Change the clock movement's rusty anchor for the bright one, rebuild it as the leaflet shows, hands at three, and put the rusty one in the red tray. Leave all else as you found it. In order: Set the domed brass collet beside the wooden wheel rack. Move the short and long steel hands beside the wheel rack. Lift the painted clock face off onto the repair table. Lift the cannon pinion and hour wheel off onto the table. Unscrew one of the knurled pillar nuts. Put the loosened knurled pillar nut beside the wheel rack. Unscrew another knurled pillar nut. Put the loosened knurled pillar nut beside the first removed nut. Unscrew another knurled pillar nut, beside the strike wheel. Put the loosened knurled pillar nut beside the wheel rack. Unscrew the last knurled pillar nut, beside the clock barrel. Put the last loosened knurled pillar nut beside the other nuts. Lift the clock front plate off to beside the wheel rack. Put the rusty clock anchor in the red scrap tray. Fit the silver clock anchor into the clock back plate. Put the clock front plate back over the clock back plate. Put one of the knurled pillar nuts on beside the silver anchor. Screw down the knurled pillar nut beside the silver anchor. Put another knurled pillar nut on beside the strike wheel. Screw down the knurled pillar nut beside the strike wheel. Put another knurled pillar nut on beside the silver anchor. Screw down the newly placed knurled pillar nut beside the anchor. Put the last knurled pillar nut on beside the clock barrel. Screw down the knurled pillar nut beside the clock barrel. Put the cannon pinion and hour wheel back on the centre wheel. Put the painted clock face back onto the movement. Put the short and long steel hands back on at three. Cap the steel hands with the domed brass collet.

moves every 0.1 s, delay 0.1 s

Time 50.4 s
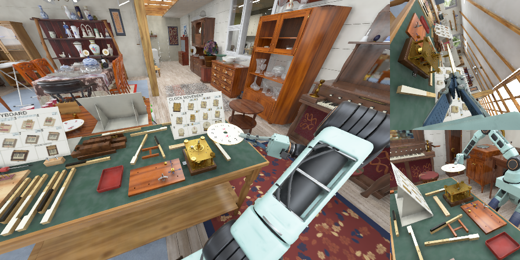C535 R563602376410496544504400500002e580539305

R531506497501509501500
R531508498500509501500
R530511498500509501500
R529514499501508501500
R528517499501509501500
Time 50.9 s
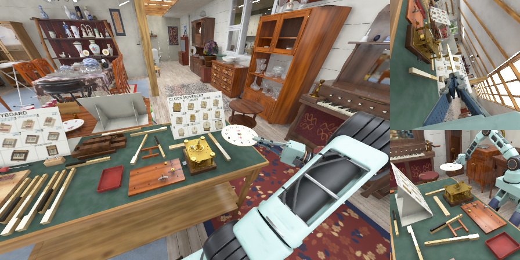C535 R578607375418496557504400499002e586543300

R525519499500509501500
R522522499500509501500
R518525499501508500500
R514528499501508500500
R509529500500507501500
